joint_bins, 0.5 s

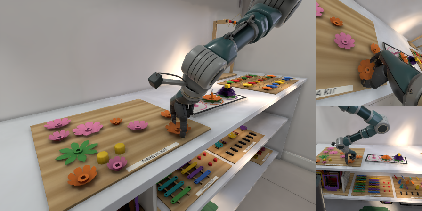R joints 21 61 -83 122 -3 -85 124, 312 -247 20, 0 0 -100, 73 -68 0, 41, tips 15 9 124, 15 86 125, 6 44 71, -10 40 63, -21 39 57. Torso joints 812. Base. Camera 100 158 261, 54 -77 -35, -82 -57 -2

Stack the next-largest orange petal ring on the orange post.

128 129 129 130 129 127 127 69 128 128 128 128 128 128 128 128 127 128 129 128 127 129 127 128 128 128 128
